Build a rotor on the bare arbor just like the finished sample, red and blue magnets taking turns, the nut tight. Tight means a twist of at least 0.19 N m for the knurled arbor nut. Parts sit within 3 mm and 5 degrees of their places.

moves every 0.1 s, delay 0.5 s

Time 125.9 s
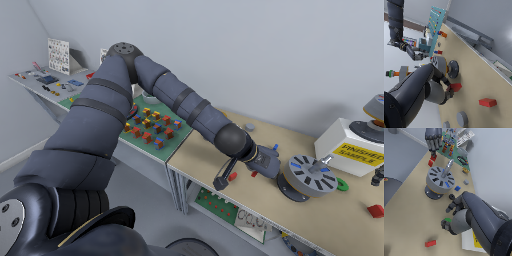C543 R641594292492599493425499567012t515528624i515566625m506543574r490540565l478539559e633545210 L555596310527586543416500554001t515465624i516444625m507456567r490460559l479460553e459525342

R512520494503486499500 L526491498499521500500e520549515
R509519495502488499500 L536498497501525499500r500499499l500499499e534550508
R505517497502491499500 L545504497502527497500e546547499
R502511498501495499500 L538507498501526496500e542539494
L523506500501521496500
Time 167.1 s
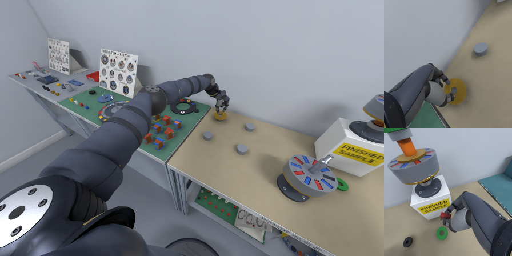C543 R654585304458574553586513550001t515535624i516557626m506545563r490543556l478542551e630547189 L543612412502600497413500450012t515473624i515434626m506457574r490460566l479461560e468554345

R455505499498481497500e502494509
R469505499498485498500
R484503499499491499500
hold
hold
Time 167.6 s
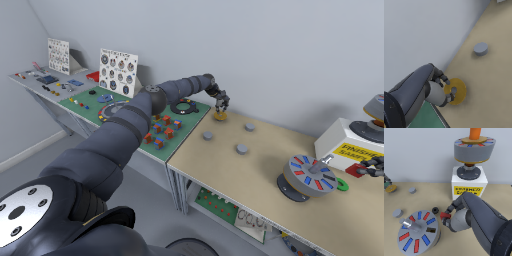C543 R620584302445578530560512579001t516535624i516557626m506545563r490543556l478542551e630547187 L543612412502600497413500450012t515473624i515434626m506457574r490460566l479461560e468554345

R500499500
hold
Lt500504501i500494501m500500504
Lt500516502i502481502m499496521
Lt500527502i505470501m498475543
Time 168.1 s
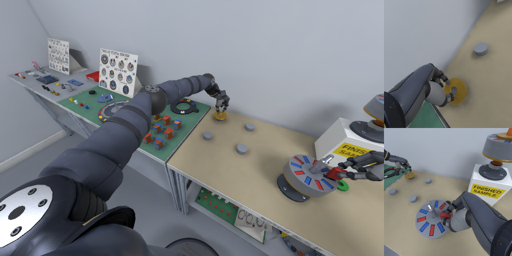C543 R609586301443580518545512589001t516535624i516557626m506545563r490543556l478542551e631545190 L543612412502600497413500450012t515473624i515434626m506457574r490460566l479461560e468554345

Lt501531499i505471499m499451546
Lt500526497i506478497m501443530
Li505488497m502464511
Lm502479500
hold
hold
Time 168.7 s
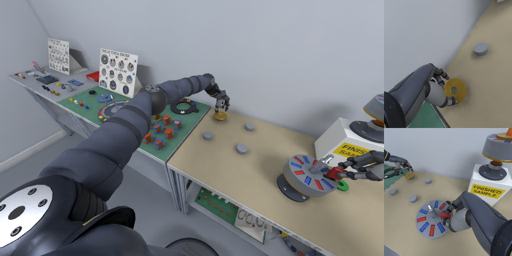C543 R609586301443580518545512589001t516535624i516557626m506545563r490543556l478542551e631545190 L543612412502600497413500450049t515492627i518411628m505446607r490460566l479461560e468554345

R499502500503504499500 L500504500t500499501i500502501m500500499
R499504500505508498500 L500508500i500502501
R499506499 L500510500
R499507499501502500500 L500511500
R499510500 L500512500
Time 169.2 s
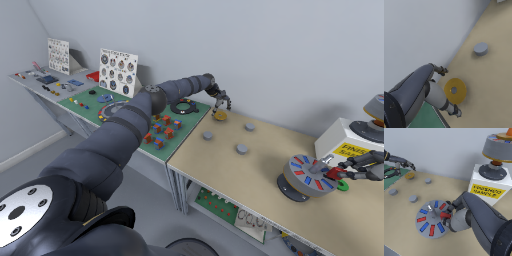C543 R609586301443580518545512589001t516535624i516557626m506545563r490543556l478542551e631545190 L543612412502600497413500450096t515512623i524394624m507394626r490460566l479461560e468554345

R500511500 L499510500
R500508500 L499506500
R500505499 L499503500
R499504499
R500504500
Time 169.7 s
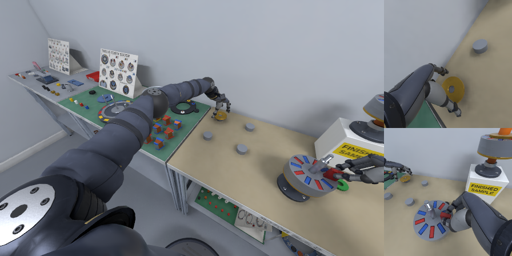C543 R608589302446580526552507585001t516535624i516557626m506545563r490543556l478542551e630547188 L544617412502600497413500450096t515511623i524397625m507395625r490460566l479461560e469556345

R500502500 L500500500
hold
hold
hold
Rt500507498i501493498 Lt500489501i500507500m500509500
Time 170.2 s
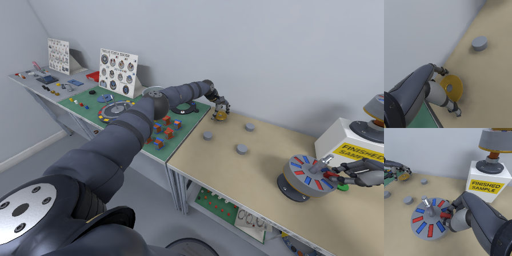C543 R608593302446580526551507585001t515535624i516557626m506545563r490543556l478542551e630547188 L543620412502600497413500450096t515511623i524397625m507395625r490460566l479461560e469558345

R499499500t500501500i500500501 L499500501t500486501i500510500m500513500
Rt500498500i500502500 Li500510500m500513500
Rt501497500i500502500 Li500508499m500506500
R500499500t501496500i500503499 Lt500508499i500499500m500501500
R500496500t500494500i499508499m500500502r500499502l500499501 Lt500502500i500503500m500505500r500500499l500500499
R501489499500498499500t500496500m500497504r500496503l500500503 Lt500490503i500506501m500508500r500500497l500500497
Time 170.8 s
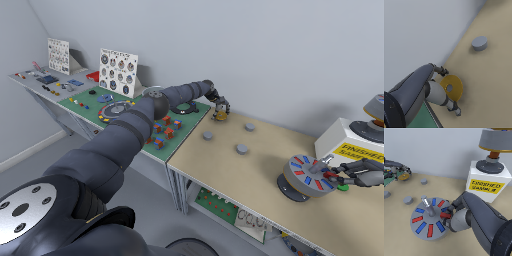C543 R608593302446580526551507585001t515534624i516557626m506545563r490543556l478542551e630547188 L543620412502600497413500450091t515507624i523402626m507400625r490460566l479461560e469558345

R503482496499496497500i499505500m500500505r500499505l500499503 Lt501475501i499514500m500514499
R512484487498490493500m500498506r500499503l501498506 Lr500500497
R522492477497483490500m500502505r500502505 L500498500t500479500m500512499r500500497l501499498
R530502465496479487500m500500506r500499505l500500503 L501487499500501500500l501499498
R535511456497478485500r500499505l500500502 L502473496r500500497l501499498
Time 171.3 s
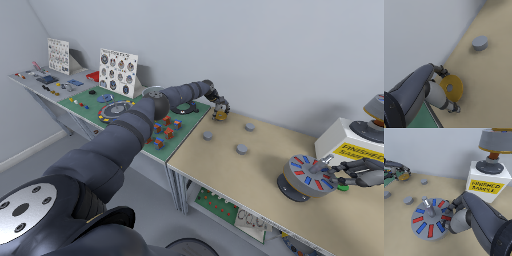C543 R608592301446580526551507586010t515529624i516563625m506545564r490543557l478541552e630547188 L543620413502600497413501450080t515503625i524409625m507409625r490460565l479461559e469558345

R535518452498478485500m500500502 L506457487499502499500r500500497l500500498
R533521451499479485500m500500501 L511448478497504498500
R531523452501481485500m500500501 L516448469496505498500r500499497l500500498e490469500
R530526453502482485500l501500501e485515474 L521454461496505498500e493470500
R530529453502482486500e484516476 L524460456496505499500e495474497
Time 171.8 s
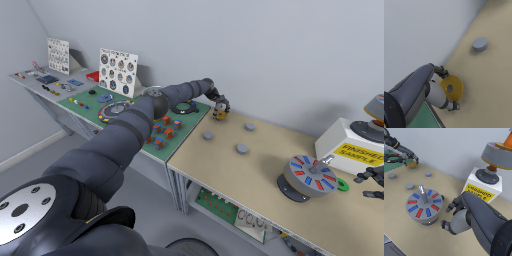C543 R619589288457590508527505596012t515528624i515566625m507544572r490541564l478540558e628549182 L543616412502600497413500451072t515499626i524412626m506412625r490460561l479460555e469557344

R527529456502483487500e485514479 L525464452496505499500r499499499l500499499e497476496
R519526467502487489500 L526468450496505498500e501477496
R512520479502491492500 L527472449497504499500
R505511490501495496500 L529476448498504499500r500498499l500499499
L530478446499504499500
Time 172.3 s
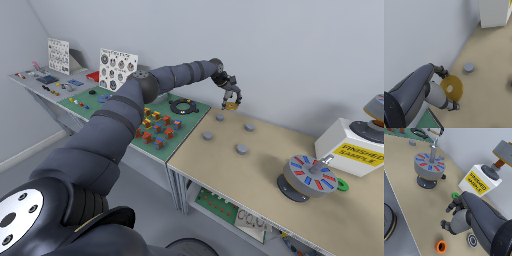C543 R638602262482598498492501600012t515527624i515566625m507543574r490540566l479539559e621556168 L552591397505599491410501457072t515499626i524412626m506412625r490459557l479460552e463543346

R500500500 L530481445499504500500e516478490
L529484444500503500500
L529487443501503500500
L529490443501503501500
L529493443502503501500e529480481
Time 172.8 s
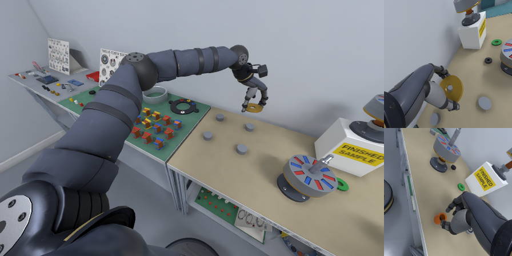C543 R646612249497600499474500597012t515527624i515566625m507543574r490540566l479539560e615561160 L567576368506599486406501465072t515499626i524412626m506412625r490457556l478458551e465531343

L529496443503503501500e531478477
L528500443504502501500
L527502445505502501500
L521504456505501501500e528497481
L514504469504501501500e521506490
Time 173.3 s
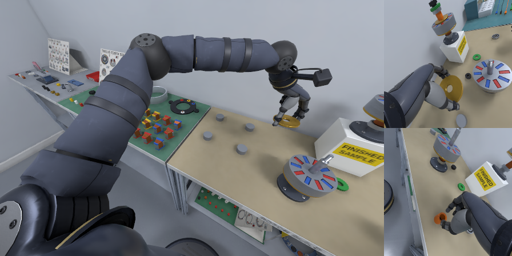C543 R646612249497600499474500597012t515527624i515566625m507543574r490540566l479539560e616561160 L583569337504599487404500471072t515499626i524412626m506412625r490457556l478458551e476520337

L507503484e511507497
hold
hold
hold
hold
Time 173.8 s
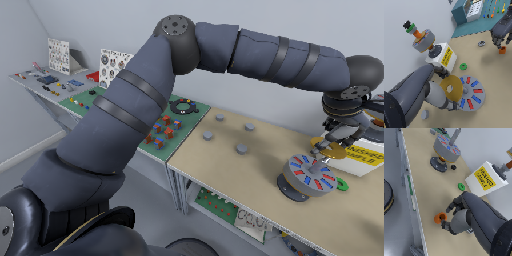C543 R646612249497600499474500597012t515527624i515566625m507543574r490540566l479539560e615561161 L596570310501600496403500474072t515499626i524412626m506412625r490457556l478458551e493512325

Rt499496501i500506501m499500504
R500500500t499484502i499519502m499504521
Rt499470501i505531501m497525543
Rt500466498i508531498m499549546
Rt501474496i506522496m499553529
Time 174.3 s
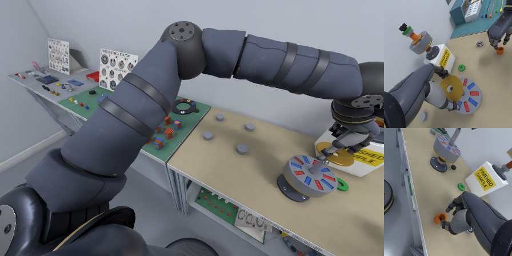C543 R646612249497600499474500597012t515527624i515566625m507543574r490540566l479539560e616561160 L598571307501600496403500475072t515499626i524412626m506412625r490457556l478458551e496514323

Ri505510497m503536511
Rm502521500
hold
hold
hold
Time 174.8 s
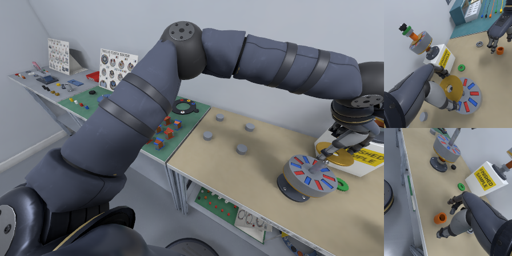C543 R646613249497600499474500597075t515496625i520599626m504575622r490540566l479539560e615561161 L598571307501600496403500475072t515499626i524412626m506412625r490457556l478458551e496514323

Rm500501500
hold
hold
hold
hold
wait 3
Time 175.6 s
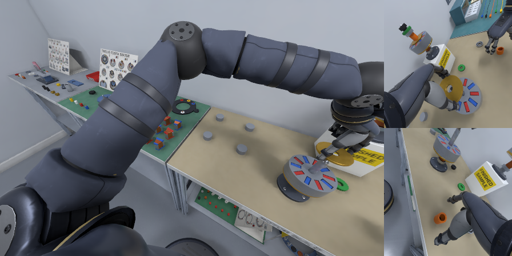C543 R646613249497600499474500597096t515487623i523602626m506606625r490540566l479539560e615561161 L598571307501600496403500475072t515499626i524412626m506412625r490457556l478458551e496514324

hold
Lt502480500
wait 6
Lt500480501m500511498
hold
hold
hold
hold
hold
Lt499479500
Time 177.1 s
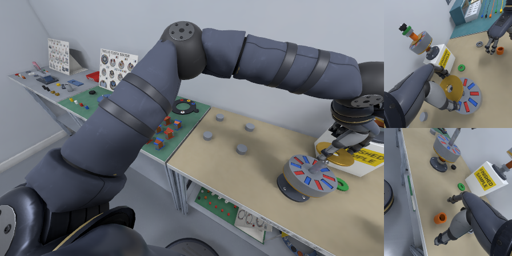C543 R646613249497600499474500597096t515487623i523602625m506606625r490540566l479539560e615561161 L598571307501600496403500475072t516499625i524412626m506412625r490457556l478458551e496514324

hold
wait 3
R499504500t500515502i500494500m500491500 L500501499501500499500
R499508500t500519502i500490500m500488500 L501504499e502506502
R499511500m500488500 L501507499501500500500e503511504
R499513500t500513500i501491499m500488500 L500510500e502511505
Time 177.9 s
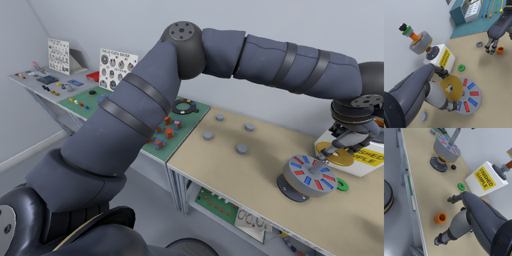C543 R646613249497600499474500597096t515487623i523602625m506606625r490540566l479539560e615561161 L598571307501600496403500475072t515499625i524412626m506412625r490457556l478458551e496514324

R499512500t500506500i501489500m500488500 L500512500e502514507
R500510500t500507500i500488500m500488500 L499513500e502518508
R500507500t500505500i500499500m501500500 L499513500e502520508
R499504500t500513499i499499500m500499500r500500498l500500498 L500514500e503521507
Rt500499500i500499500m500499500r500501500l500499500 L500519500e503523507
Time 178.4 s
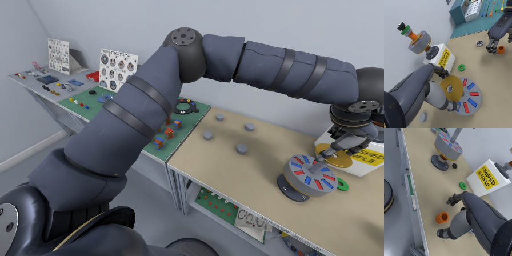C543 R646616249497600499474500597073t515505625i523592626m506594625r490540566l479539560e616561161 L598573307501600498403501475072t515499625i524412626m506412625r490457556l478458551e496517324

R499500500t500506499i500492499m500492499r500500499l500500499 L500523500e502525507
Rt500496500i500497500m500497500r500500501l500500501 L499525500e501527507
Rt500503500m500499500 L499523500e501527506
Rt500497501m500500501 L500515500e500521504
Rt500498500 L500506500e500513502
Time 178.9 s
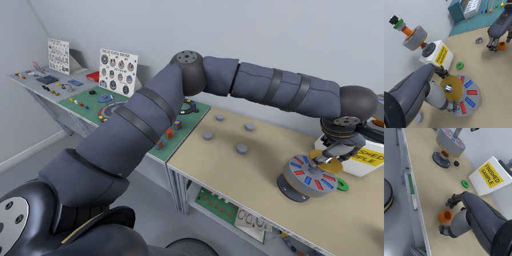C543 R646621249497600499474500597052t515518624i523584625m506585625r490540565l479539559e616560161 L598582307502600498403501474072t515499625i524412626m506412625r490457556l478458551e497526328

Rm500499500 L500501499
hold
Rt500499500
hold
Rt500504500i500496500m500496500 L499500500t501485501i499507500m500508499
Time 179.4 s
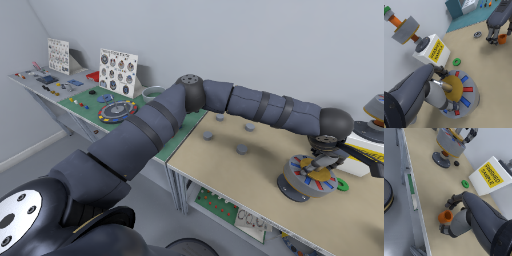C543 R646621249497600499474500597049t515516625i523580625m506580625r490540566l479539559e616560161 L598593307501600498403501475072t515499625i524412626m506412625r490457556l478458551e498540331

R500500500t500512500i500488500m500488500 L499499500t500495501i500502500m500503500
R501500500i500488500m500488500 Lt500501500i500499500m500499500
Rt500511500i500488500m500488500 L500498500t500502500i500498500m500498500
Rt500501500i500498500m500499500 Lt500502500i500496500m500497500
Rt500507499i500497499m500497499r500500498l500500499 L499498500t500504500i500495500m500496500
Rt501514496i499494498m500494497r500500497l501500497 L499497500t500508498i500486499m500486500r500502504l501502503
Rt501517495i499492498m500492497 L496490503500499500500t500508498r500501503l500501503
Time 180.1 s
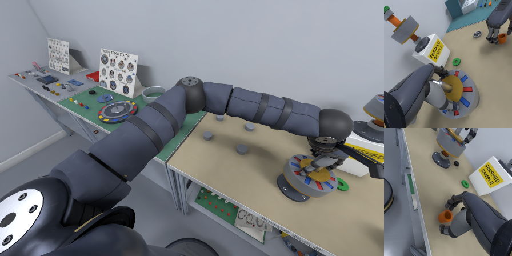C543 R646621249497600499474500597042t515518624i523576626m506575625r490540566l479539559e616561161 L598593307501600498403501475073t515500625i524412626m506412625r490457556l478458551e498541332

Rr500500497 L489483507499498500500t500504499r500502507l500501504
Rt501516496i499490498m499490497r500500497l501500498 L473482514498497499500t500502500r500500504l500501502
R499497501l500500498 L458486521497497499500m500499500r500501503l501503504
R499487501r500500497l500500498 L447493522497497499500r500500502l501502503e448496523
R498475502t502517495r500500497l500500498 L441500519497497500500r500500502l501501504e442499521
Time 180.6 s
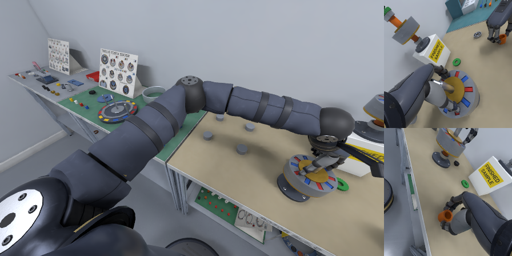C543 R646621249497600499474500597025t515527624i524567625m506568625r490540565l479539558e616560161 L598592307502600498403501475086t515505625i524405626m506405625r490457556l478458551e498541332

R495462506 L439506514r500500502l500500502e441503517
R491451511500500501500r500501497l500501498 L439510508498500500500r500500502e440506512
R486446518 L440516503498502501500l500499501
R482447524499500501500 L441521499499503501500r500501501
R478451529499499502500r499501499l500501499 L446524495500503501500r500501501
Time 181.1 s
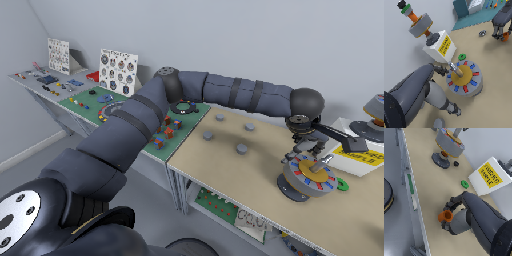C543 R646618249497600499474500597024t515527624i524565625m506566625r490540561l479539555e616560161 L582585315504600494405502469096t515510624i524396625m506396625r490459563l479462557e481538340

R475456533 L452526492500504501500
R472461536 L467524492
R469465538500500501500r500502499l500501499 L482520494499502501500
R467470540 L493511497
R464474542 L498503499
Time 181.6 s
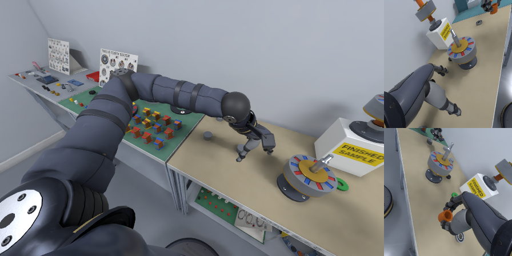C543 R641593257496600499474500597024t515527624i524565625m506566625r490541557l479540552e619558165 L549591319504600492405501470096t515510624i524396625m506396625r490459565l479461560e449542347

R462479543e510474539
R461484543e507472539
R461490543501501499500e504474540
R462496541501501498500e501476540
R469500532501500498500
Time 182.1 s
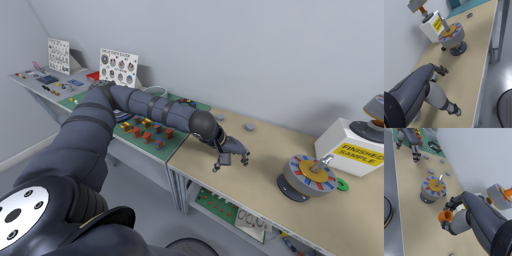C543 R625572277494600498474500596024t515527624i524565625m506566625r490543556l478542551e628548181 L534602316503600491403501474096t515510624i524396625m506396625r490460566l479461560e434549345

R478503522
R488503511
hold
hold
hold
